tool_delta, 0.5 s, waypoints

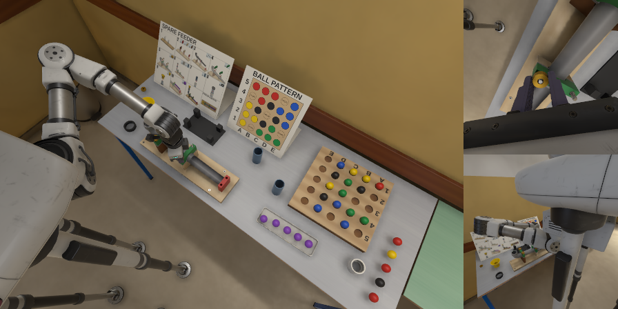R -210 888 446, 0 100 0, -13 0 99, 25. Base. Camera 1770, -1 89 46, 100 1 0

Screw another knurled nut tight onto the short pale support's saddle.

R501499499500500533511 B500501500
